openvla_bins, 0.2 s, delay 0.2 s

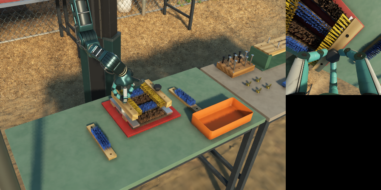R -94 13 1485, -4 80 60, -76 37 -53, 33, tips 0 -26 151, 21 12 152, -21 12 151. Base. Camera 1044, 4 -79 -61

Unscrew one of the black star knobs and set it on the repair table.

128 128 128 125 194 179 62 128 127 128 128 128 128 128 128 128 128 128 128
